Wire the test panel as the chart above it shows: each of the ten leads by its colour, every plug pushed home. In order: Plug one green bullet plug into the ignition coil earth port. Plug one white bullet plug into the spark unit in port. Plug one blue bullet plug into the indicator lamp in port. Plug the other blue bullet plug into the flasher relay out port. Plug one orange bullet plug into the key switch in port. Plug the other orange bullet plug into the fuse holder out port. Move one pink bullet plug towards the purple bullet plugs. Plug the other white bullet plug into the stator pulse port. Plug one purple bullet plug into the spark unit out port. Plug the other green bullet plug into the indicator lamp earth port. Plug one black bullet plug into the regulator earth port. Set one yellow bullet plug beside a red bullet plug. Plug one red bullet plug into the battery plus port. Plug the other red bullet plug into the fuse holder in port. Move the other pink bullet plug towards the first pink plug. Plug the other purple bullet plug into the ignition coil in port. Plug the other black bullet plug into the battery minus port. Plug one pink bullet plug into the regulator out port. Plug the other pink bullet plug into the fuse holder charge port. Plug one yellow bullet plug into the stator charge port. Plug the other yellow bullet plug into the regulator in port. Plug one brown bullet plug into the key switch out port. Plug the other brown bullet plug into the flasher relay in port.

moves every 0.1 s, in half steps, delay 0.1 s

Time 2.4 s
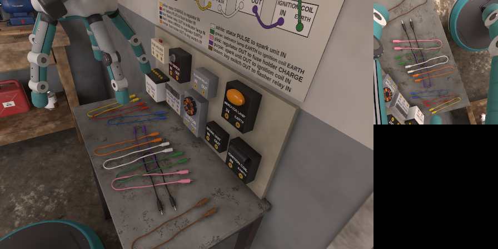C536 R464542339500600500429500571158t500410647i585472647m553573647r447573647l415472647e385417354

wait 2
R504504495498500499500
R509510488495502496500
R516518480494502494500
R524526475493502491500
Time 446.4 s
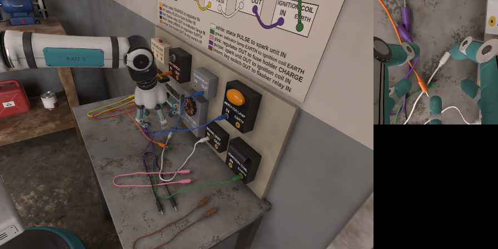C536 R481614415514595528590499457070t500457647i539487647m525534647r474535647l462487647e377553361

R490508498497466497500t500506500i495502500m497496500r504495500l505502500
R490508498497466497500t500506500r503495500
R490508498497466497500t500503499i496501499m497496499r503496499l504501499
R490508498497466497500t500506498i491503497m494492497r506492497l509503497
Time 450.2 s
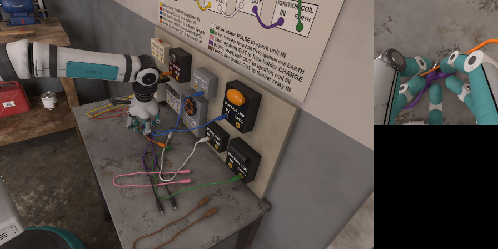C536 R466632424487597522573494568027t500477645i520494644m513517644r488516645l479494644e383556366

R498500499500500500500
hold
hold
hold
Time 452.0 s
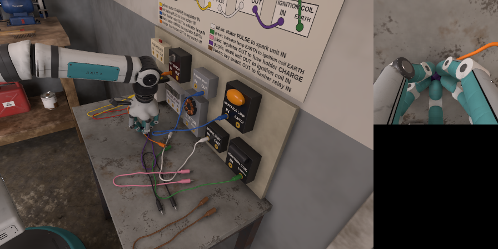C536 R466633424486597522573495568012t500486646i513496646m508511646r492511646l487496646e384557367

hold
hold
hold
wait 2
R500496500t500498500i503499500m502502500r498502500l497500500
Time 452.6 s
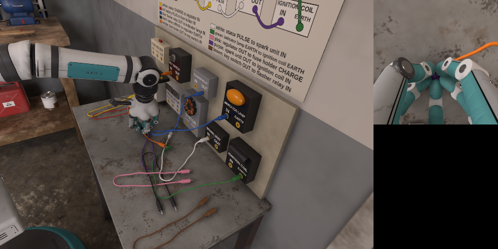C536 R466633424486597522573495568011t500486647i513496647m508511647r492511647l487495647e384557367

Rt500494500i506498500m504505500r496505500l494498500
R499494497t500491500i509497500m506508500r494508500l491497500
R499490497t500489500i511497500m507509500r493509500l489497500
R499488497t500489500i511497500m507510500r493510500l489497500
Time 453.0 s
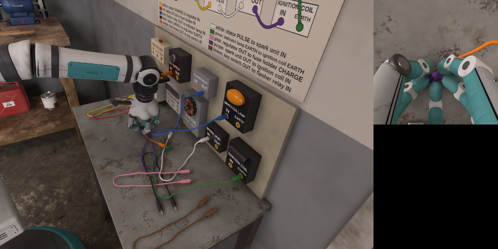C536 R466632424486597521573495568022t500481647i518494647m511515646r489515647l482494647e384557367

R498488499t500490500i511497500m506509500r494509500l489497500
hold
hold
hold
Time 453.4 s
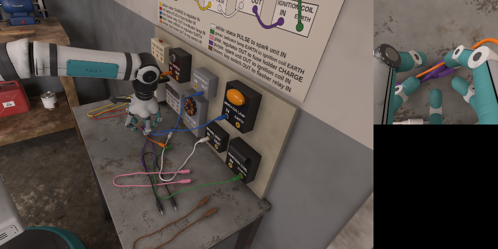C536 R466630424486597522573495568047t500468647i530491646m518525646r482525646l470491647e383556366

hold
hold
R502496494502506501500t500497500i503499500m502503500r498503500l497499500
R505494491503512503500t500495500i505498500m503504500r497504500l495498500
R508492490504520506500r497504500
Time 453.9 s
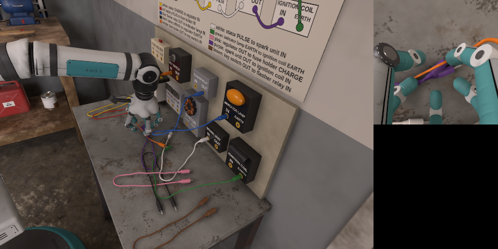C536 R466630424486597522574495567051t500466647i532490647m519527646r481527647l468490647e383556366

R510492489504526506500
R511490487506528506500
R512488485506528506500
R512488485506528506500
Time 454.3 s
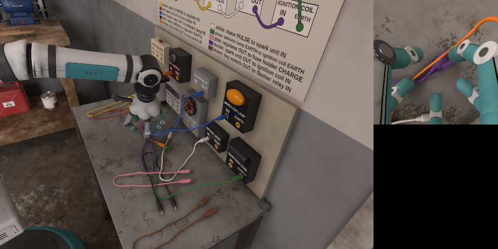C536 R468629422486595528585497553060t500462647i536488647m522530646r478531647l464488647e384556364

R512488485506528506500
R511488487506528506500
R511490487506528506500
R512490485507526505500
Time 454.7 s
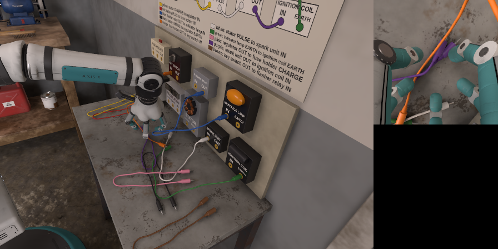C536 R471626419488593535594500533060t500462647i536488647m522530646r478531647l463488647e383556362

R509490486505522504500
R506492489503516503500
R505496493503510503500
R501498496502506501500
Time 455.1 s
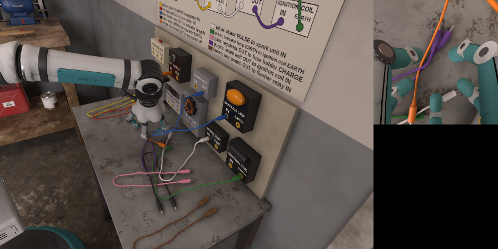C536 R473625417491591540599502517060t500462647i536488647m522530646r478531647l463488647e382555360

R498498499500502500500
R498498499
hold
hold
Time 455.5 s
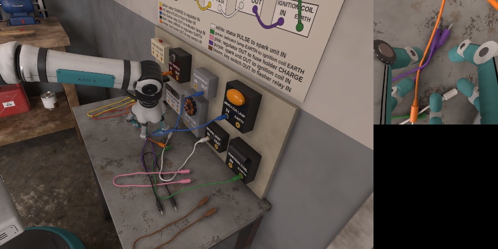C536 R474625416492591541599503514060t500462647i536488647m522530646r478531647l463488647e382555360

hold
R499496497498494495500t500501500i499500500r500499500l501500500
R500494494498488489500t500504498i494502498m497496498r503495498l506502498
R503490492496482482500t500501500i499500500m500499500r501499500l501500500
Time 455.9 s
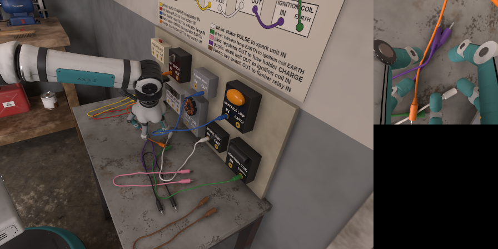C536 R474624416493591540598500517059t500463647i536488647m522530646r478531647l464488647e382555360

R504488489494476476500t500504500i497501500m498497500r502497500l503501500
R502488488494472476500i497501501m499498501r502498501l503501501
R502490488494472476500
R502488488492474474500t500502499i496501499m498497499r503496499l504502499
